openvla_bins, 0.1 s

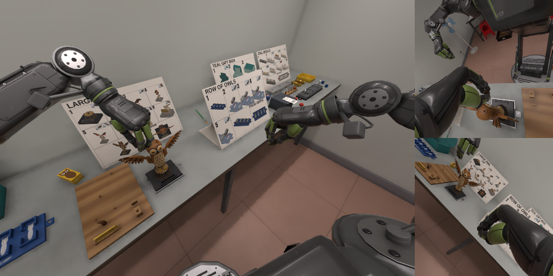R 201 8 456, -15 66 73, -83 -49 27, 0, tips 15 42 124, 23 50 125, 7 49 125, -10 43 56, -22 41 51. L -192 20 422, 1 74 67, -95 -21 25, 4, tips 15 -37 125, 24 -54 125, 6 -58 125, -10 -43 56, -22 -41 51. Base. Camera 552, 0 -73 -68

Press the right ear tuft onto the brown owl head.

128 128 128 128 128 128 0 128 128 128 128 128 128 128 128 128 128 128 128 128 128 128 128 128 128 128 128 128 0 128 128 128 128 128 128 128 128 128 128 128 128 128 128 128 129 129 125
